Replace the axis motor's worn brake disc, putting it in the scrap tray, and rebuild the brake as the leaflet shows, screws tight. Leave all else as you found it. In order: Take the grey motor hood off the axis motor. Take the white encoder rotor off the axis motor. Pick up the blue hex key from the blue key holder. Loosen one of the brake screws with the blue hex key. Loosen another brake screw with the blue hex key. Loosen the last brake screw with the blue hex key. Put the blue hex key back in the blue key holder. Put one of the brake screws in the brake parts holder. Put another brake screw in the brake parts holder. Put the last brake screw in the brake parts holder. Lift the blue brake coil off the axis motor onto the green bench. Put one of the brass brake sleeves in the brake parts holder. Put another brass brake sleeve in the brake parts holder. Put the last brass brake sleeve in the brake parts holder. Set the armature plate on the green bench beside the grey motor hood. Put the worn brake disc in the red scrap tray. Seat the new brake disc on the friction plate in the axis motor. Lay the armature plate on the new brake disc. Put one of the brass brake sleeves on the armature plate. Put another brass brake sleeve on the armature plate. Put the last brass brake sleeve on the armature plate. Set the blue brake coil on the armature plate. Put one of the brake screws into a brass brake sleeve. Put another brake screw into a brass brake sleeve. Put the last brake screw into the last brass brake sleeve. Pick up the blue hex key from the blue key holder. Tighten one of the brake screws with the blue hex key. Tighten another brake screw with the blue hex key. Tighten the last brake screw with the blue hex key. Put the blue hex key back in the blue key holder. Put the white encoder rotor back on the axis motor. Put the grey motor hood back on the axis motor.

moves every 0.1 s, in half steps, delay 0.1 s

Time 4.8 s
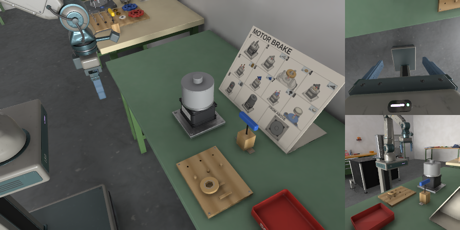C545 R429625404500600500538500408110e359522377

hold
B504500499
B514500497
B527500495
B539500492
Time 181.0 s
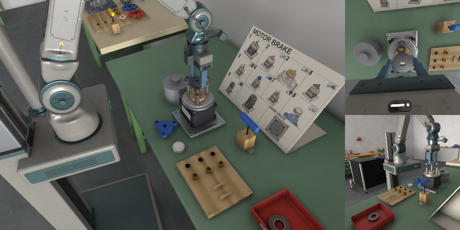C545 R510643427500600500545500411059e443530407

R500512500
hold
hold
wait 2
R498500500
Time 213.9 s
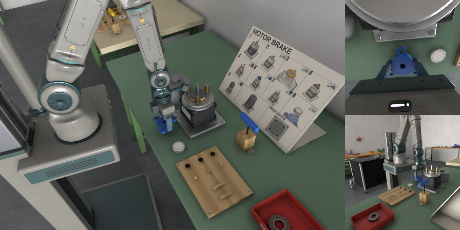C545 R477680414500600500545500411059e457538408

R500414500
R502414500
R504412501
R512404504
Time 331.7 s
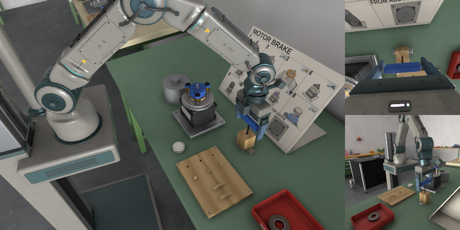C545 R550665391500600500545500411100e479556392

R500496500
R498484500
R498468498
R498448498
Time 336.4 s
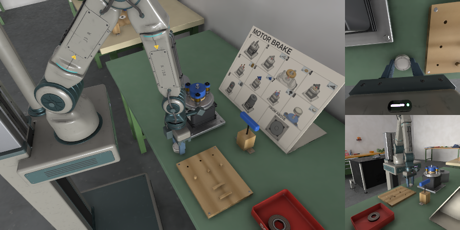C545 R490688390500600500545500411043e469545390

R501416504
R506410511
R514408526
R522410540
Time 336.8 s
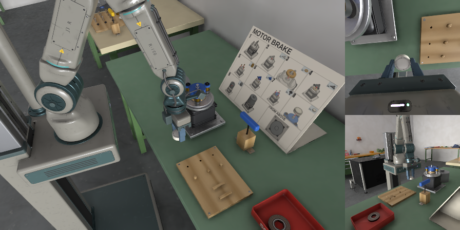C545 R491670391500600500545500411043e454534391

R525410546
R527412549
R529416551500498500500
R532424557
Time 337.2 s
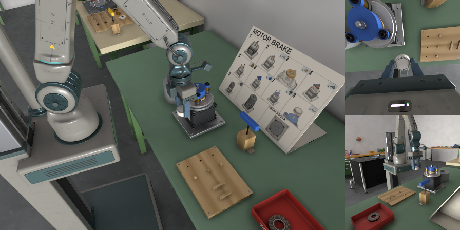C545 R496650402500600500545500411043e439527395

R536442568
R541464577
R539480575
R535490566
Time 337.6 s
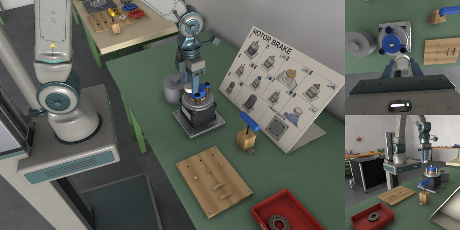C545 R504639417500600500546500411043e436527399

R525506550
R519522535500500500500
R510524516
R503518505
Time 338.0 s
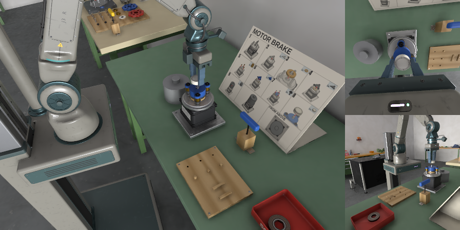C545 R509641426500600499546500411043e443530403

R498510500
hold
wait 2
R500500498
R502502498
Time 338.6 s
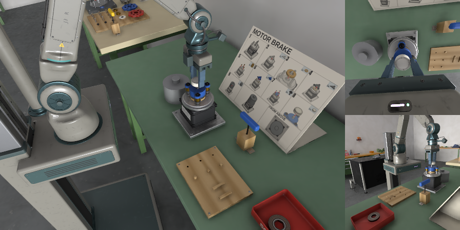C545 R509643427500600500546500411043e444530404

R502504500
R500508500
R500510500
R500512500
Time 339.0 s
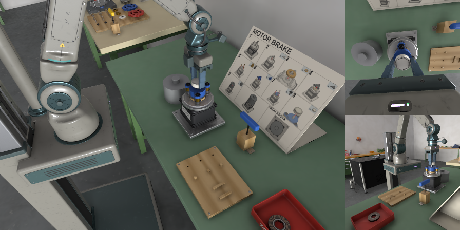C545 R509644427500600500546500411043e445531404

R500512500
R500510500
hold
hold
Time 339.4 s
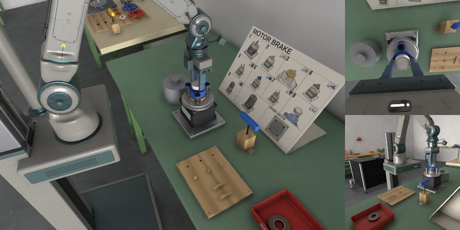C545 R509646427500600500546500411043e446531404

R500508500
R500514500
R500520500
R500524500
hold
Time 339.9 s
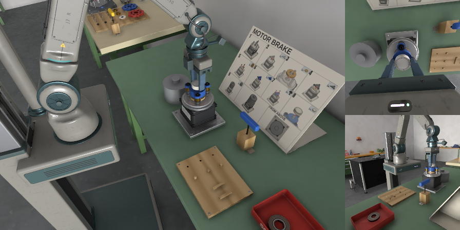C545 R509646426500600500546500411043e447531404

R500522500
R500514500
R500508500
R500502500
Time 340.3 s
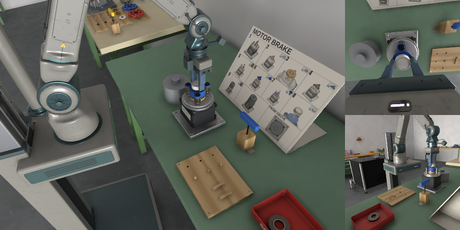C545 R509646426500600500546500411043e446531404

R500498500
hold
hold
R500498500500500500514
hold
